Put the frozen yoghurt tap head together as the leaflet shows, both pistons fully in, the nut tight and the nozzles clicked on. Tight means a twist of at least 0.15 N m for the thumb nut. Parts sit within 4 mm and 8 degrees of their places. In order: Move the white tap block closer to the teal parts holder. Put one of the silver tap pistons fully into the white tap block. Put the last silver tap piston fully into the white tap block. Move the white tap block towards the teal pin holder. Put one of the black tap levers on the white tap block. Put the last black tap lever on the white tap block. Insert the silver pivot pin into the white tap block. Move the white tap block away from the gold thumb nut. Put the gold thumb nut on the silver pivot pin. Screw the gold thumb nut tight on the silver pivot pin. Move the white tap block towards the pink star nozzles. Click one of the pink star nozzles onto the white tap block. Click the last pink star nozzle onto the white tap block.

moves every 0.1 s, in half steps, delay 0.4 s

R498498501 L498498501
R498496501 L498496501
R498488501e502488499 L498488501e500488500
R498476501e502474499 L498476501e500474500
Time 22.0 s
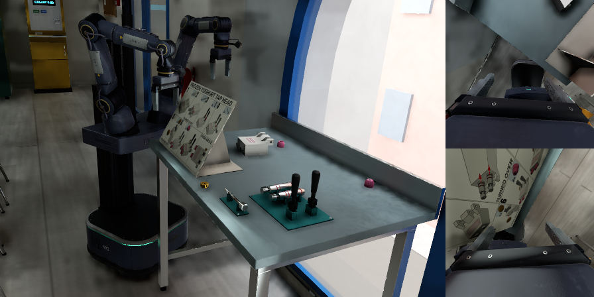C519 R444595638500600500445500417110e369520656 L497573708500600500445500416110e457520775

R498464501e502462499 L498464501e500462500
R498456501e500458500 L498454501e500458500
R498446501e498456501 L498444501e502456499
R498444501e498458501 L498446501e500458497
R498452501e500458500 L498454501e500458500
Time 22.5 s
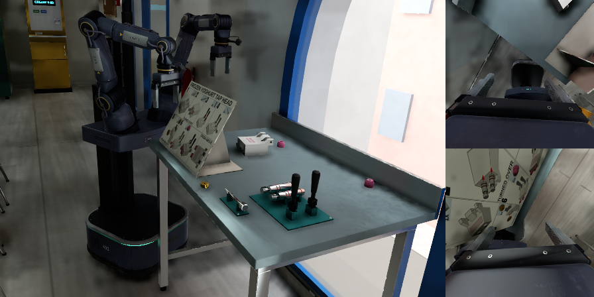C519 R444589638500600500445500417110e369516656 L498567708500600500445500416110e457515774

R498456501e500458500 L497458503e500458500
R498458501e502456499 L498458501e500458500
R498458501e502458499 L498458501e500458500
R498458501e502458499 L498458501e500458500
R498456501e501458502 L498456501e500458500
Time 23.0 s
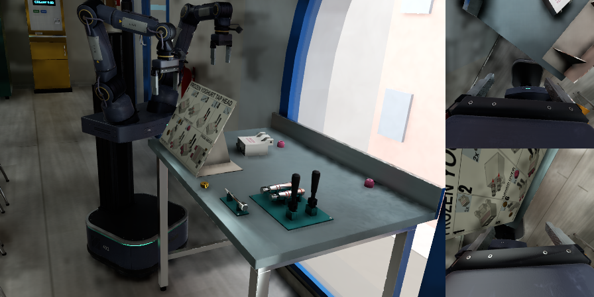C519 R444576638500600500445500417110e369504656 L498554708500600500445500416110e457503774

R498458501e501458502 L498456501e500460500
R498458501e502460499 L498458501e500460500
R498460501e502460499 L498460501e500460500
R498460501e502460499 L497460503e500460500
R500458503e502458499 L497460503e500458500
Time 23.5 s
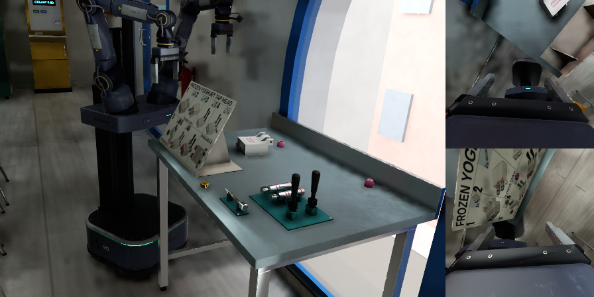C519 R444564638500600500445500417110e369493656 L498542708500600500445500416110e457492774

R498458501e500458500 L498458501e500458500
R498458501e500458500 L498458501e502458499
R498464501e502458499 L498462501e500458500
R498474501e502462499 L498474501e500462500
R497488503 L498488501
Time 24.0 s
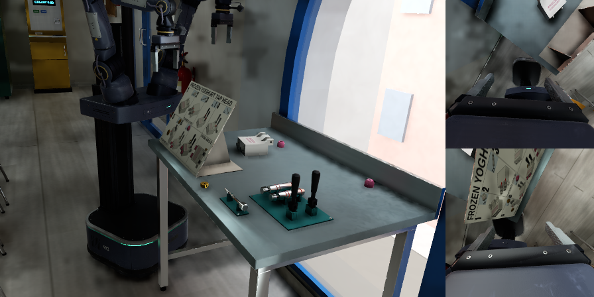C519 R444555638500600500445500417110e369482656 L497533708500600500445500416110e457481774

L498496501
hold
hold
R498496501
hold
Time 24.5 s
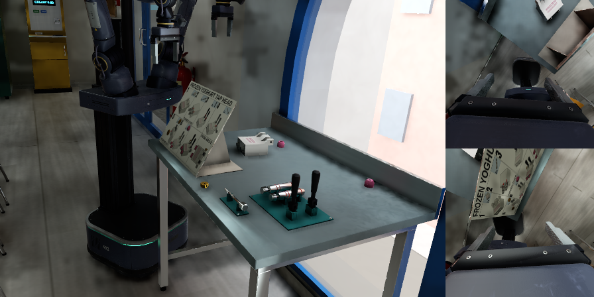C519 R444549638500600500445500417110e369475656 L498527708500600500445500416110e457474774

B498498504
B495494514
B490488526
B485482539
B481477549
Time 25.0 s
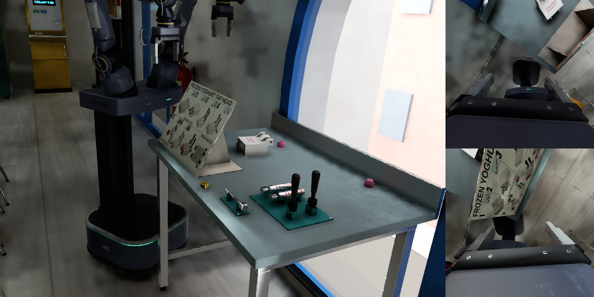C519 R444549638500600500445500416110e369475656 L498527708500600500445500416110e456474775

B478473558
B475469567
B473466574
B472464577
B472463578
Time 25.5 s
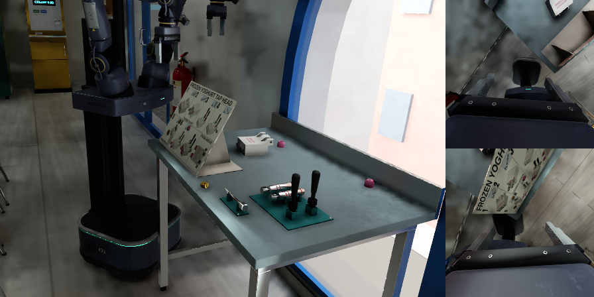C519 R446549643500600500459500409110e369475649 L488527721500600500459500409110e437474780

B473465575
B473465574
B475469566
B477472560
B481477552
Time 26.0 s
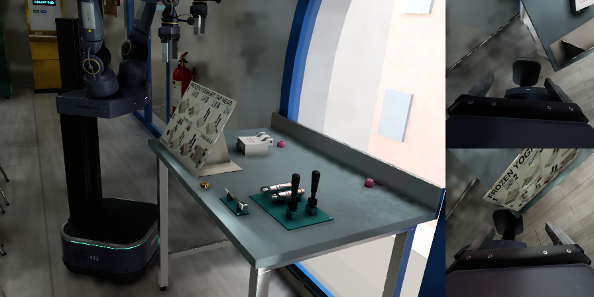C519 R447549654500600500489500401110e372475637 L463527741500600500489500401110e401474782

B485482540
B489487528
B494493516
B498496505
B500493501
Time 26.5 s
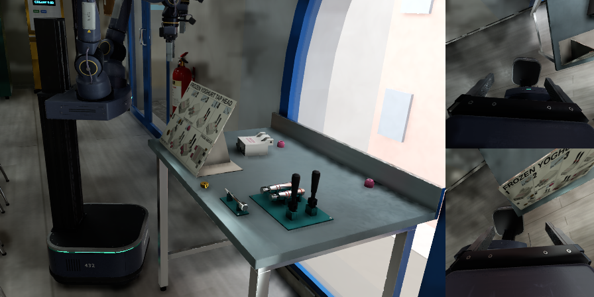C519 R446549661500600500508500400110e376475630 L446527749500600500508500400110e374474777

B500485502
B500476503
B500468504
B500461506
B500454508
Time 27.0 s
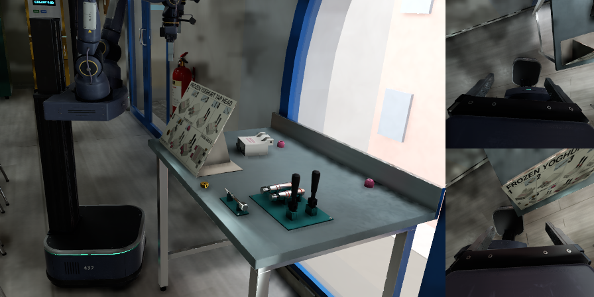C519 R447549658500600500510500400110e377475626 L444527746500600500510500401110e371474773

B500449508
B501443509
B501438510
B500433510
B500431510
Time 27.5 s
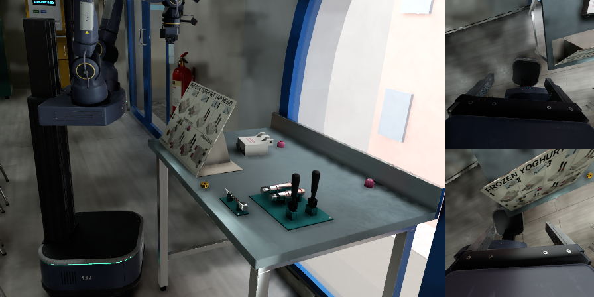C519 R450549637500600500512500401110e381475604 L445527725500600500513500401110e371474751

B500429511
B500428512
B501429512
B501431511
B500431511
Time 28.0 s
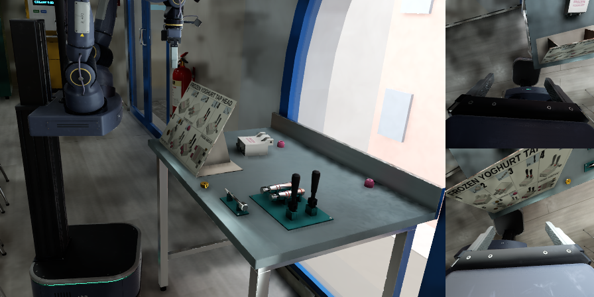C519 R457549604500600500516500401110e389475570 L449527692500600500517500401110e373474717

B500436510
B500438510
B500444509
B500451507
B500456506
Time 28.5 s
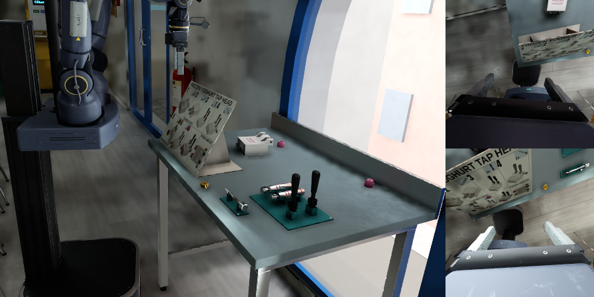C519 R465549573500600500520500402110e399475536 L453527660500600500521500402110e377474681

B500464506
B500471505
B500478504
B500488502
B501494499
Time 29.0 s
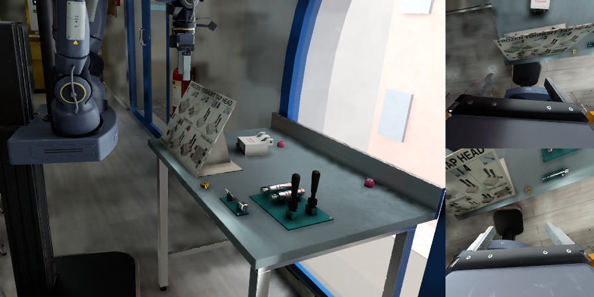C519 R471549552500600500523500403110e406475512 L457527639500600500523500403110e380474657

B508496491
B521491478
B534483464
B543478454
B549474446
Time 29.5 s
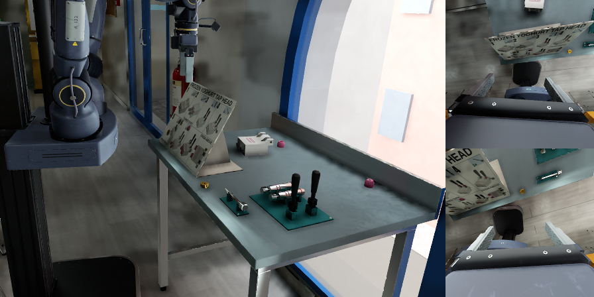C519 R473549546500600500522500402110e409475505 L460527633500600500522500402110e383474650

B552473442
B550474446
B545477452
B534483463
B522489475
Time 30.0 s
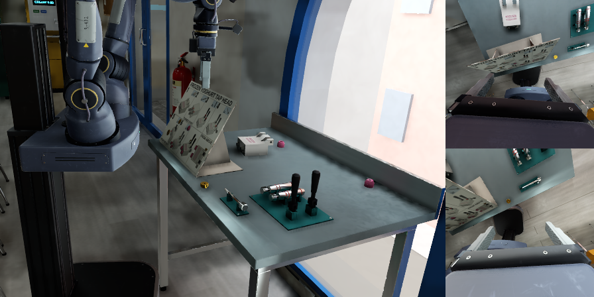C519 R494549518500600500503500400110e421475491 L497527606500600500503500400110e421474639

hold
hold
hold
hold
hold
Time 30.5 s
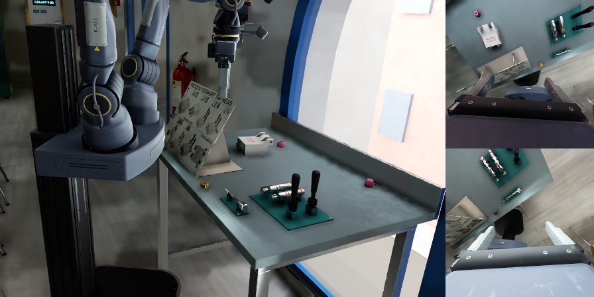C519 R501549502500600500493500400110e427475481 L513527589500600500494500400110e444474627

hold
hold
R498502501500500500460 L497502503
R507518508500496494460 L504518510500498500500
R515540514501492489460 L508536522500496500500
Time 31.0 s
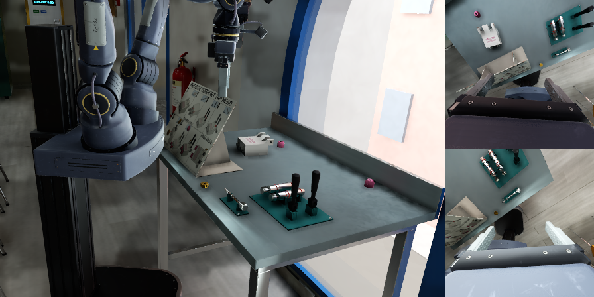C519 R502549502500600500494500400110e428475481 L513527590500600500494500400110e445474627

R524562522504488483500 L512554535500494500500
R531578526506484479460 L515568542500492500500
R536588530505482475460 L519582547500490500500
R537588531505482472468 L522586550500490500500
R536592530505482472500 L522588553500490500500
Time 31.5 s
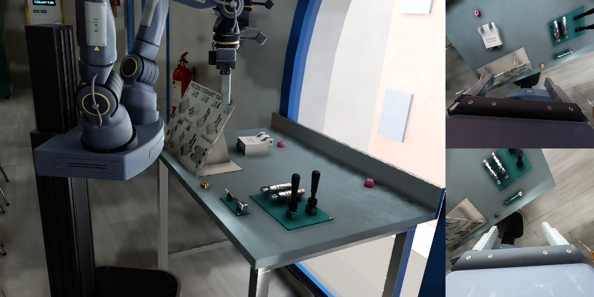C519 R505557505507600502499502400082e430475481 L515535594500600500496500400110e445474628

R534592527506480474500 L519586552500490497500
R532590528506480474500 L520582551500490497500
R530588529505482472500 L522582553500492500500
R530588535505482472500 L522584553500492500500
R527588540508480475500 L522582550502490499500
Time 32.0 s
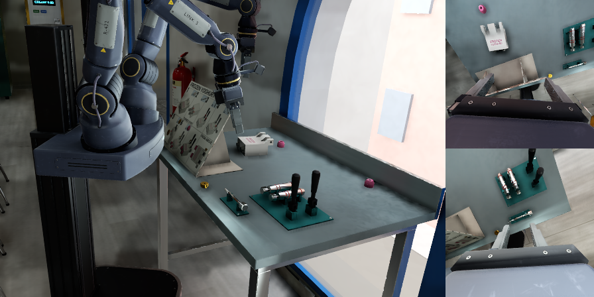C519 R515582513529595509517504402038e442477482 L521558607500600500506500400110e450476630

R529586536508480475500e599538624 L519580547500490497500
R533586529506482474500e603560625 L521586548499490498500
R537574521503486476500e590570592 L522586550500490500500
R532564515501490483500 L522586550502490499500
R522548507501494489500 L521582548502490499500
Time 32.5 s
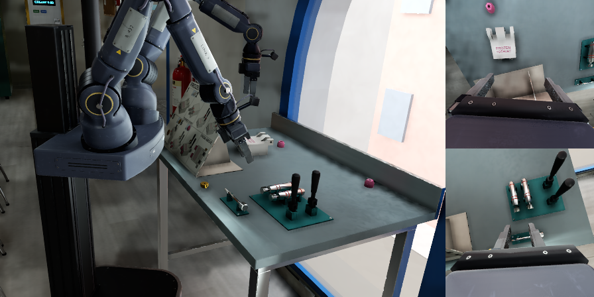C519 R524609523549584523537504407038e465484501 L528583622500600500515500401110e461481631

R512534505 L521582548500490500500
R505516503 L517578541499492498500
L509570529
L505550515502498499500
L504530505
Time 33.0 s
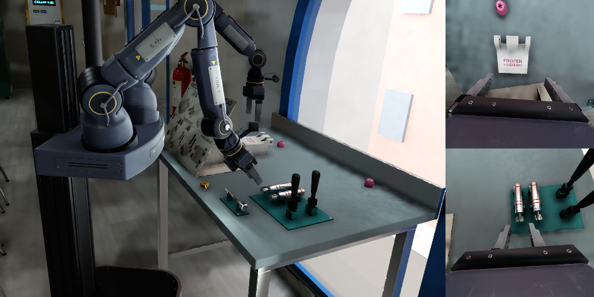C519 R531623526556578527543500410038e482500516 L535607635499600500524500403110e476492634

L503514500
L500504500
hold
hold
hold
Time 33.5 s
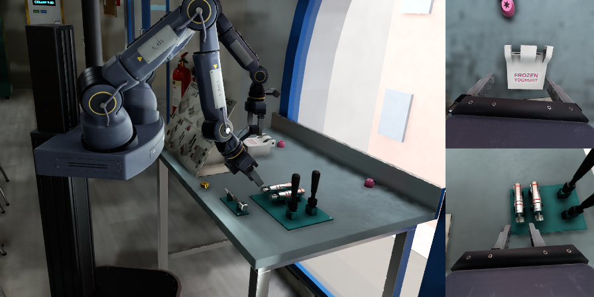C519 R531623526556578527543500410038e483500516 L536617639500600500526500403110e483500636

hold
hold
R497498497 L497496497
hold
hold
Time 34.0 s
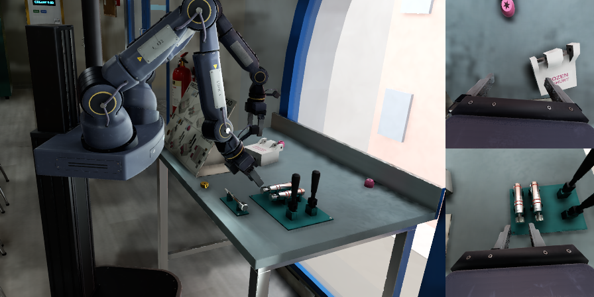C519 R531623526556578527543500410038e483500516 L536617639500600500526500403110e483500636

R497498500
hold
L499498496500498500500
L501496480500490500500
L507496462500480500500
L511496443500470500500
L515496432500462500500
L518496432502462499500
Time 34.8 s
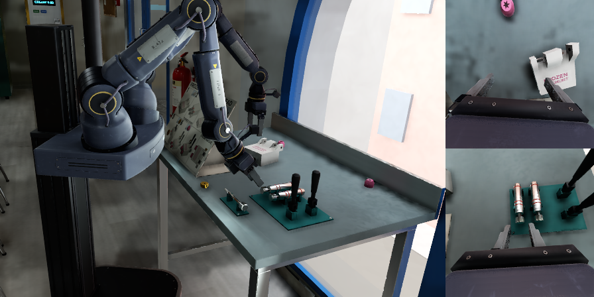C519 R531623526556578527543500410038e483500516 L537617637500600500529500404110e484500634

L519498436500464500500
L515498450499472498500
L510498465499482498500
L506498482500490500500
L502500493
